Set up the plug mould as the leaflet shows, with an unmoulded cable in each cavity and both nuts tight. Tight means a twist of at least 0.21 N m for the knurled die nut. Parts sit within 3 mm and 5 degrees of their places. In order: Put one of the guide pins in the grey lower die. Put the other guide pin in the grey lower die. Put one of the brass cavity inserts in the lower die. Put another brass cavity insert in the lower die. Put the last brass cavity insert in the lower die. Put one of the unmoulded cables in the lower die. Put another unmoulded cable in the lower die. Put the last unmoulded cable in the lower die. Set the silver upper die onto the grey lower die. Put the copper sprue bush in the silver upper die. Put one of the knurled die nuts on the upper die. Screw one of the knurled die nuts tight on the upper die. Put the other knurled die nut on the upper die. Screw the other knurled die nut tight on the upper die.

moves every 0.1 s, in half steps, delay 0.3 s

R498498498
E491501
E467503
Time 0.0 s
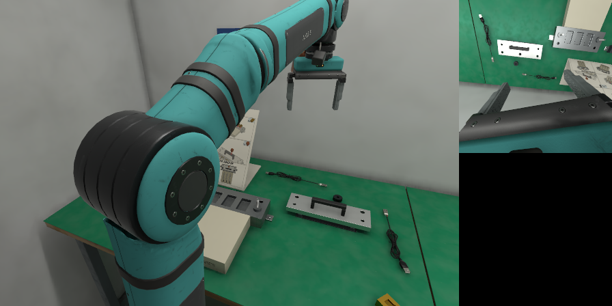C529 R552558416500600500400500508110

E434506
E401509
E376512
E364513
E368513
E387511
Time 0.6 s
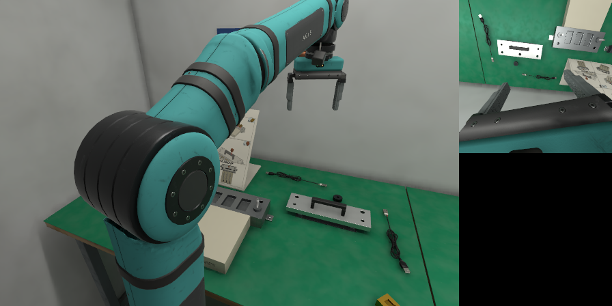C529 R552559416500600500400500508110

E419508
hold
hold
hold
hold
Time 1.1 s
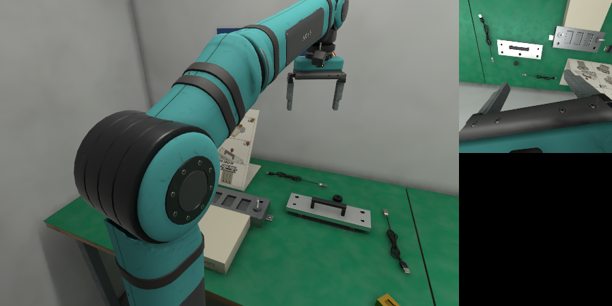C529 R552559416500600500400500508110

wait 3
E507501
E529505
E561512
E593519
E615523
